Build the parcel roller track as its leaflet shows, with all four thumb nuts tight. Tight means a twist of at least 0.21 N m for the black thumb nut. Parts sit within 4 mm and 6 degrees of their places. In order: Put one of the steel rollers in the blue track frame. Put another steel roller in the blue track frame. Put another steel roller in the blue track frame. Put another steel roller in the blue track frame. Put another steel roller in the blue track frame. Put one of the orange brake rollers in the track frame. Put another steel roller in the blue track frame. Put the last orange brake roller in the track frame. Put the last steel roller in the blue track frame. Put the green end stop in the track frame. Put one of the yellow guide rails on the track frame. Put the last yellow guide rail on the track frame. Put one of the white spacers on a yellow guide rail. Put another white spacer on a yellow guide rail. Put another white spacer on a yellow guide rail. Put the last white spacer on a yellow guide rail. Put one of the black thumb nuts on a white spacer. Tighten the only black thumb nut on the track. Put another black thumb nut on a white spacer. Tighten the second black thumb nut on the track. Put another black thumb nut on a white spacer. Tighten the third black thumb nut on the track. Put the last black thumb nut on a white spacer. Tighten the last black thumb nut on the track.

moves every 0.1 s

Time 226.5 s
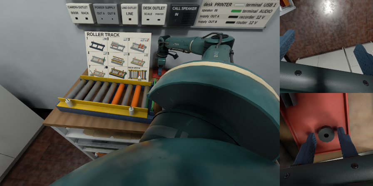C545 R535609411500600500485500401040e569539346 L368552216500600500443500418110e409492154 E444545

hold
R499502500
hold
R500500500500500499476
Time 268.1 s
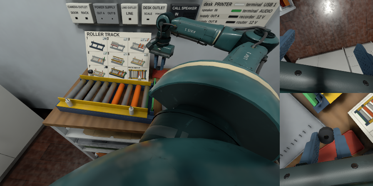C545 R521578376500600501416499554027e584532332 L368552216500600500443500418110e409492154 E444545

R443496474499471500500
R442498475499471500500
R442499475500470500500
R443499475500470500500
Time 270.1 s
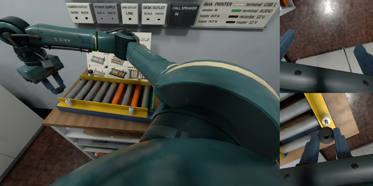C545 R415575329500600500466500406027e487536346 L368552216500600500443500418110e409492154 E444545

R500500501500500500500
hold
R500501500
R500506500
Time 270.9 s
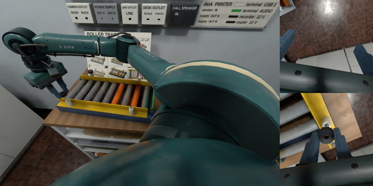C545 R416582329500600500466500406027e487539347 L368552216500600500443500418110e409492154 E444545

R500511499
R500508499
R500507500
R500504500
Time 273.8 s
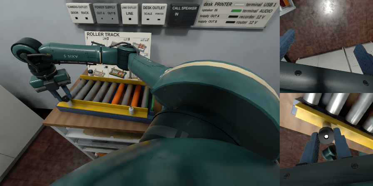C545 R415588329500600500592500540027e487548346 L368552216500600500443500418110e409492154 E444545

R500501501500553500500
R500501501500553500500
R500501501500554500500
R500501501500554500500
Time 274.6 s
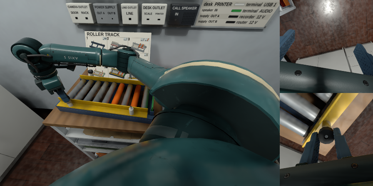C545 R416588329500600500564500423027e487550346 L368552216500600500443500418110e409492154 E444545

hold
R500501501500496500515
R501501501500490500510
R501502500500472500500
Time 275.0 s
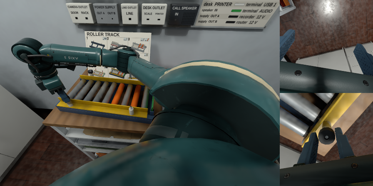C545 R416588329500600500569500427036e487550346 L368552216500600500443500418110e409492154 E444545

R500501499500454500500
R499500500500446500500
R500501500500445500500
R500501500500445500500
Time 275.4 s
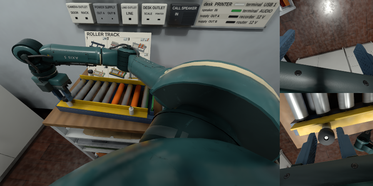C545 R416588329500600500599500484037e487549346 L368552216500600500443500418110e409492154 E444545

R500500500500445500500
R500501500500446500500
R500501500500445500500
R500501500500444500500
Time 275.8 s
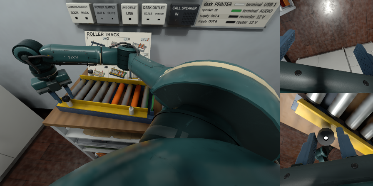C545 R416589329500600500578500562037e487547346 L368552216500600500443500418110e409492154 E444545

R500500500500444500500
R500500500500445500500
R500500500500446500500
R500500500500445500500
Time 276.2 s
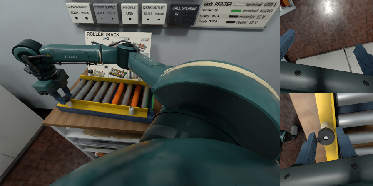C545 R415589329500600500496500600037e487546347 L368552216500600500443500418110e409492154 E444545

R500500500499444500500
R500500500499444500500
R500500500500445500500
R500500500500445500500
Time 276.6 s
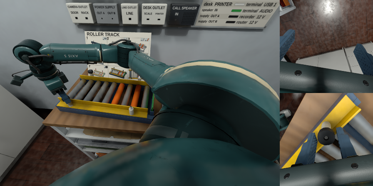C545 R415589329500600500429500571037e488545347 L368552216500600500443500418110e409492154 E444545

R500499500500446500500
R500499500500445500500
R500500500500445500500
R500501500500445500500
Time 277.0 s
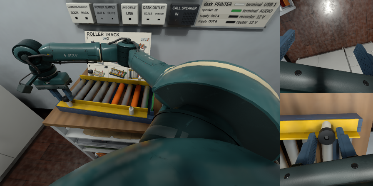C545 R415589329500600500401500485037e488544347 L368552216500600500443500418110e409492154 E444545

R500500499500445500500
R500500499500445500500
R500500500500445500500
R500500501500445500500
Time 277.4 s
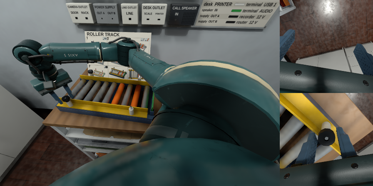C545 R416589328500600500445500417037e488543347 L368552216500600500443500418110e409492154 E444545

R500500500500449500479
R500500500500471500500
R500500500500498500500
R500500500500526500500
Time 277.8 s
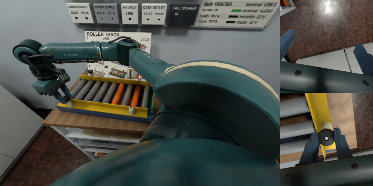C545 R416589328500600500488500401028e488543347 L368552216500600500443500418110e409492154 E444545

R500500500500546500500
R500500500500554500500
R500500500500555500500
R500500501500555500500
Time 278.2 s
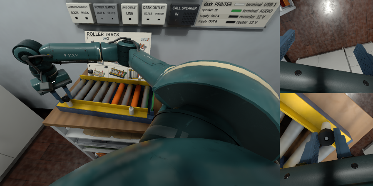C545 R416589328500600500428500430027e488543347 L368552216500600500443500418110e409492154 E444545

R500500501500555500500
R500500501500555500500
R500500501500556500500
R501500501500556500500
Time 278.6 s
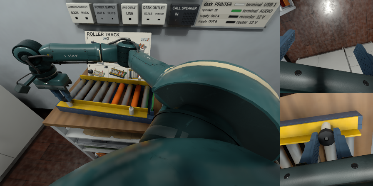C545 R415589328500600500402500517027e488544347 L368552216500600500443500418110e409492154 E444545

R501500501500555500500
R501500501500555500500
R501500501500555500500
R501500501500556500500
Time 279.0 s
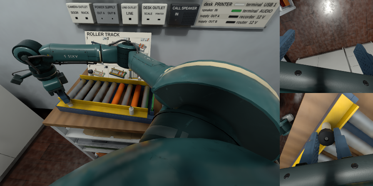C545 R415589329500600500438500578027e488545347 L368552216500600500443500418110e409492154 E444545

R501500501500556500500
R501500500500555500500
R502500500500555500500
R502500500500555500500
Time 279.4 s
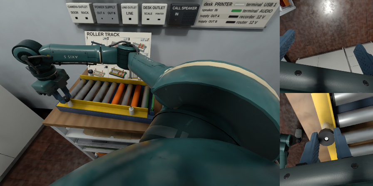C545 R415589329500600500527500596027e487547346 L368552216500600500443500418110e409492154 E444545

R501500500500555500500
R501500500500555500500
R501500500500555500500
R501500500500555500500
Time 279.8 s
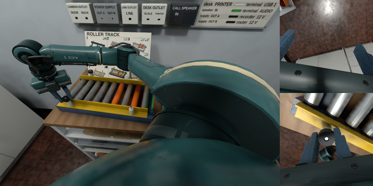C545 R415589329500600500589500545027e487548346 L368552216500600500443500418110e409492154 E444545

R501500499500556500500
R501500499500556500500
R501500499500555500500
R501500499500555500500
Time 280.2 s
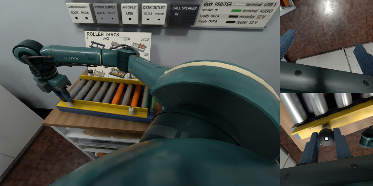C545 R416589329500600500596500472027e487550346 L368552216500600500443500418110e409492154 E444545

R500500499500551500500
R500500500500532500500
R500500500500511500500
hold
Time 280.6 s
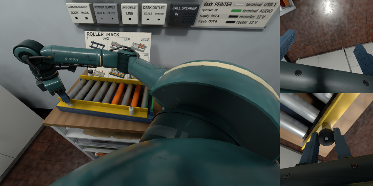C545 R416589329500600500564500424027e487551346 L368552216500600500443500418110e409492154 E444545

hold
R500500500500497500514
R500500500500490500510
R500500500500472500500
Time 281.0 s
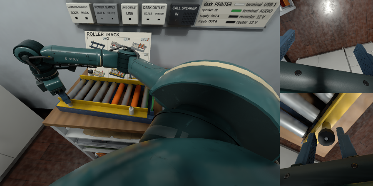C545 R416589329500600500569500428039e487551346 L368552216500600500443500418110e409492154 E444545

R500500500500455500500
R500500500500447500500
R500500500500445500500
R500500500500445500500
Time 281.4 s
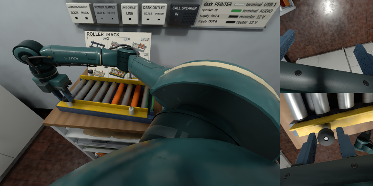C545 R416589329501600500599499484037e487549346 L368552216500600500443500418110e409492154 E444545

R500500500500445500500
R500500500500445500500
R500500500500445501500
R500500500500445500500
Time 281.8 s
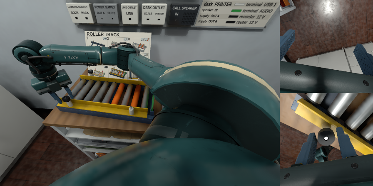C545 R415589329500600500571500570037e487547346 L368552216500600500443500418110e409492154 E444545

R501500500500444500500
R500500500500444500500
R500500500500445500500
R500500500500445500500
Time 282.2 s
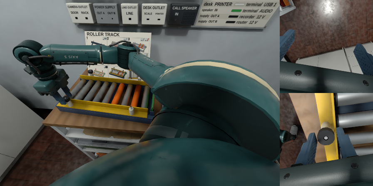C545 R415589329500600500496500600037e488546347 L368552216500600500443500418110e409492154 E444545

R500500500499445500500
R500500500499445500500
R500500500500445500500
R500500500500444500500
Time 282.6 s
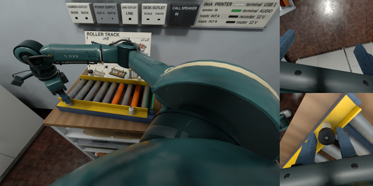C545 R415589329500600500423500563037e488545347 L368552216500600500443500418110e409492154 E444545

R500499500500445500500
R500499500500446500500
R500500500500445500500
R500500500500445500500
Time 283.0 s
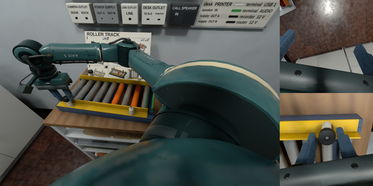C545 R415589329500600500401500484037e488544347 L368552216500600500443500418110e409492154 E444545

R500500500500445500500
R500500500500445500500
R500500500500445500500
R500500500500445500500
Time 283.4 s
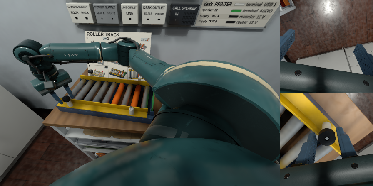C545 R416589328500600500445500416037e488543347 L368552216500600500443500418110e409492154 E444545

R500500500500449500479
R500500500500471500500
R500500500500498500500
R500500500500526500500
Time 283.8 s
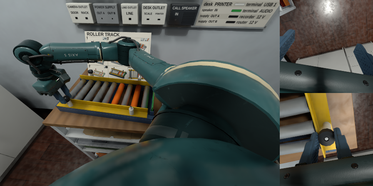C545 R416589328500600500485500401028e488543347 L368552216500600500443500418110e409492154 E444545

R500500500500546500500
R500500500500554500500
R500500500500555500500
R500500500500555500500
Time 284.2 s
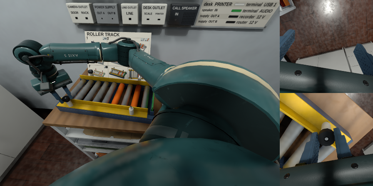C545 R416589328500600500428500430027e488543347 L368552216500600500443500418110e409492154 E444545

R500500501500555500500
R500500501500555500500
R500500501500555500500
R500500501500555500500
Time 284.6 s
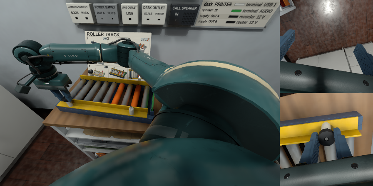C545 R415589328500600500400500506027e488544347 L368552216500600500443500418110e409492154 E444545

R501500501500556500500
R501500501500556500500
R501500501500556500500
R501500500500555499500
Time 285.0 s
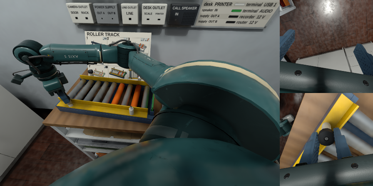C545 R415589329500600500447500585027e488546347 L368552216500600500443500418110e409492154 E444545

R501500500500554499500
R501500500500556500500
R501500500500556500500
R501500500500555500500
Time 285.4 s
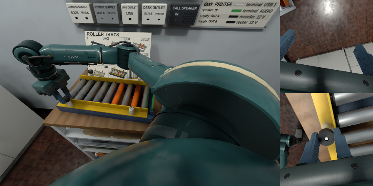C545 R415589329500600500527500596027e488547347 L368552216500600500443500418110e409492154 E444545

R501500500500555500500
R501500499500555500500
R501500499500555500500
R501500499500555500500
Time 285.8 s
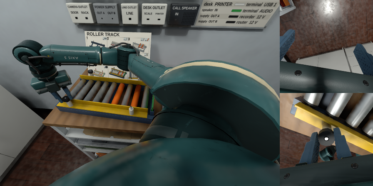C545 R416589329500600500590500544027e487548346 L368552216500600500443500418110e409492154 E444545

R501500499500555500500
R501500499500555500500
R501500499500555500500
R500500499500555500500
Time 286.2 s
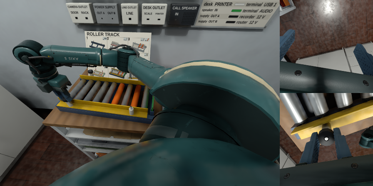C545 R416589329500600500593500463027e487550346 L368552216500600500443500418110e409492154 E444545

R500500499500551500500
R500500499500532500500
R500500499500511500500
hold
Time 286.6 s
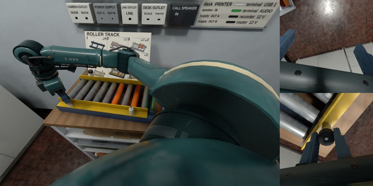C545 R416589329500600500564499423027e487551345 L368552216500600500443500418110e409492154 E444545

hold
R500500500500497500515
R500500500500491500510
R500500500500473500500
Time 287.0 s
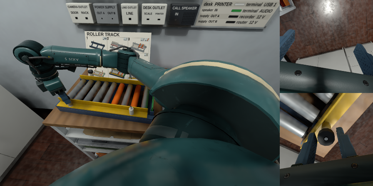C545 R416589329500600500569499428038e487551346 L368552216500600500443500418110e409492154 E444545

R500500500500454500500
R500500500500446500500
R500500500500445500500
R500500500500445501500
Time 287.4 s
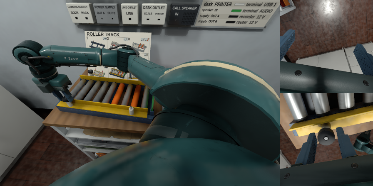C545 R416589329501600500600499495037e487549346 L368552216500600500443500418110e409492154 E444545

R500500500500446501500
R500500501500445500500
R500500501500445500500
R500500500500445500500
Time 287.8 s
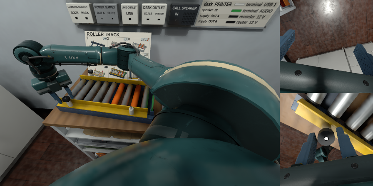C545 R415589329500600500578500563037e487548346 L368552216500600500443500418110e409492154 E444545

R500500500500445500500
R500499500500445500500
R500500500500445500500
R500500500500444500500
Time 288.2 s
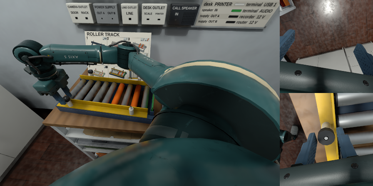C545 R415589329500600500496500600037e487546347 L368552216500600500443500418110e409492154 E444545

R500500500500444500500
R500500500500445500500
R500500500500445500500
R500500500499446500500
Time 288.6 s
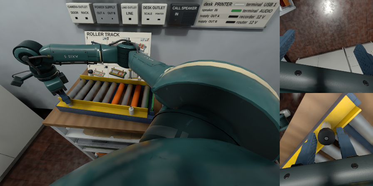C545 R415589329500600500422500563037e488545347 L368552216500600500443500418110e409492154 E444545

R500500500499445500500
R500500500500445500500
R500500500500445500500
R500500500500445500500
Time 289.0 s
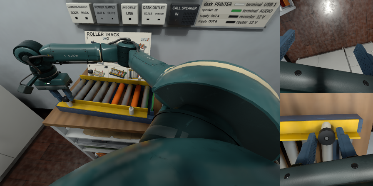C545 R415589329500600500401500485037e488544347 L368552216500600500443500418110e409492154 E444545

R500500500500445500500
R501500500500445500500
R500500500500444500500
R500500500500444500500
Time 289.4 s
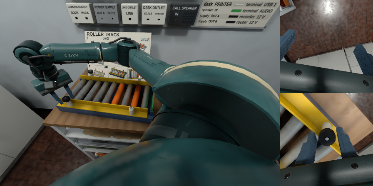C545 R416589328500600500445500416037e488543347 L368552216500600500443500418110e409492154 E444545

R500500500500449500479
R500500500500472500500
R500500500500498500500
R500500500500525500500
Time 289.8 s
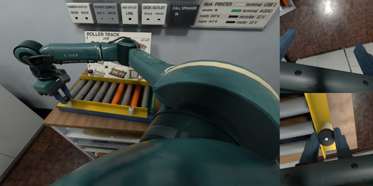C545 R416589328500600500485500401028e488543347 L368552216500600500443500418110e409492154 E444545

R500500500500546500500
R500500500500554500500
R500500500500556500500
R500500500500555500500
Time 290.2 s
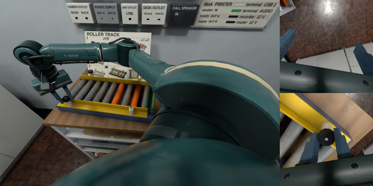C545 R416589328500600500428500430028e488544347 L368552216500600500443500418110e409492154 E444545

R500500501500555500500
R500500501500555500500
R500500501500555500500
R501500501500555500500
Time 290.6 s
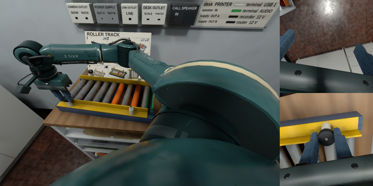C545 R415590328500600500401500516028e488545347 L368552216500600500443500418110e409492154 E444545

R501500501500556500500
R501500501500555500500
R501500501500556499500
R501500501500555499500
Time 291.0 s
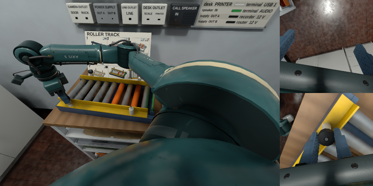C545 R415590329500600500447500584028e488546347 L368552216500600500443500418110e409492154 E444545

R501500500500555500500
R502500500500556500500
R502500500500556500500
R502500500500555499500
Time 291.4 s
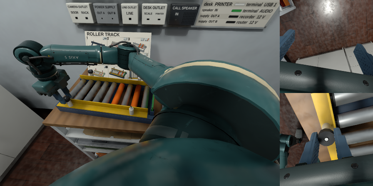C545 R415590329499600500527500596028e488547347 L368552216500600500443500418110e409492154 E444545

R502500500500555499500
R502500500500555500500
R502500499500555500500
R501500499499556500500
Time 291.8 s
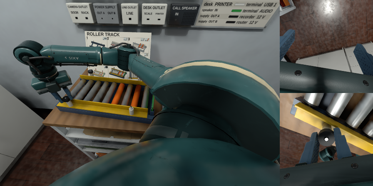C545 R416590329500600501590500544028e488548346 L368552216500600500443500418110e409492154 E444545

R501500499499555500500
R501500499500554500500
R501500499500555500500
R501500499500555500500
